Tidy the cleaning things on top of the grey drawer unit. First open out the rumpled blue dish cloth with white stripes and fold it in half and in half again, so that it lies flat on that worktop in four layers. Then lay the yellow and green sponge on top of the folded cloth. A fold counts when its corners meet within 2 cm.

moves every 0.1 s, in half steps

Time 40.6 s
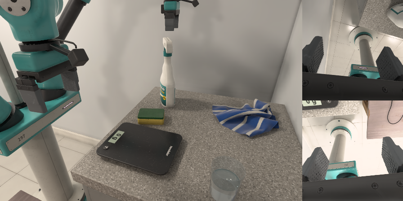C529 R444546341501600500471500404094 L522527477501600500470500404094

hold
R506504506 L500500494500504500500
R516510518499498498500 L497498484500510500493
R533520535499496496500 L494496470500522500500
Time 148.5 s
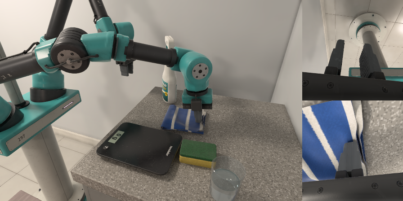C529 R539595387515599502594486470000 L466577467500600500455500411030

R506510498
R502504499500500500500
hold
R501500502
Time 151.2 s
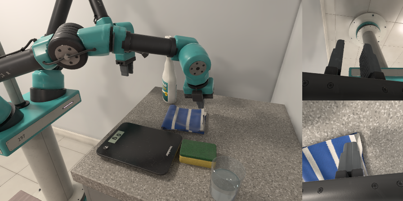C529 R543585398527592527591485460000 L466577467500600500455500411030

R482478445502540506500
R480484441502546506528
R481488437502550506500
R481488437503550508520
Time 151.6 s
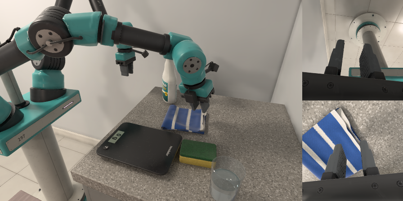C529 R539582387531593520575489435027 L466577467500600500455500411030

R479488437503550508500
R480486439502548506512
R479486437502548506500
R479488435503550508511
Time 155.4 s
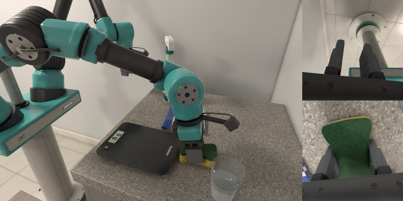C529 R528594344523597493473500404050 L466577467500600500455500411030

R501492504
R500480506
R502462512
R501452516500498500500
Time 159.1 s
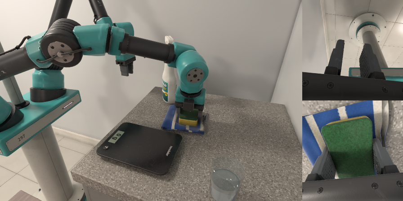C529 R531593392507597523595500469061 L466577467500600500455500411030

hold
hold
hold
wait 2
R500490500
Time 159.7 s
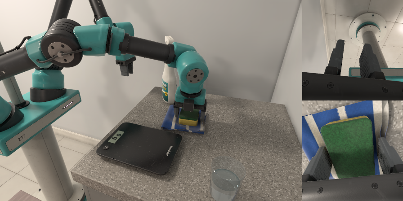C529 R531593392507597523595500469080 L466577467500600500455500411030

R499478498
R499462496
R495450491
R482444485
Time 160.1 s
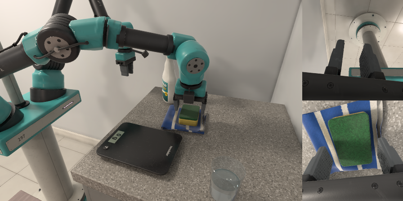C529 R530584391507597523595500469080 L466577467500600500455500411030

R468448475
R450450464
R435456456
R427458453
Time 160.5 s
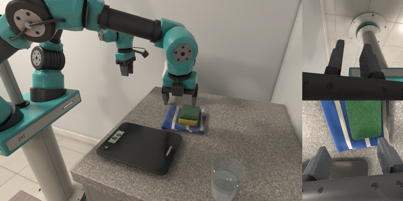C529 R518574383508597523595500469080 L466577467500600500455500411030

R425460453
R426460455
R427460453
R430462454
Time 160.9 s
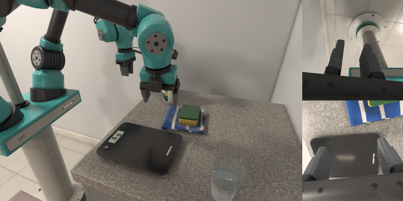C529 R502565372508597523595500469080 L466577467500600500455500411030

R436466458
R449472468
R468482479
R485492492
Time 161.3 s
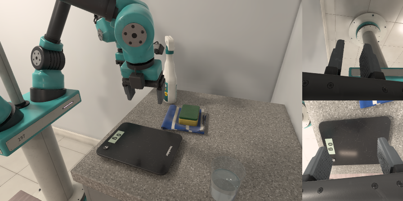C529 R493560366507597523595500469080 L466577467500600500455500411030

hold
R500500500
hold
hold
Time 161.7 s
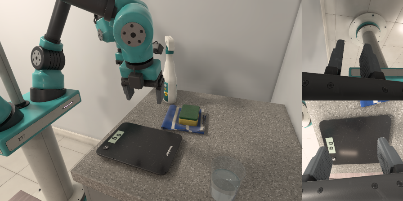C529 R493560366507597523595500469080 L466577467500600500455500411030

hold
hold
hold
hold
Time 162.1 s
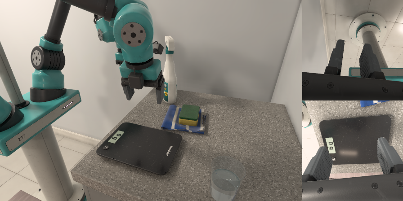C529 R493560366507597523595500469080 L466577467500600500455500411030

done
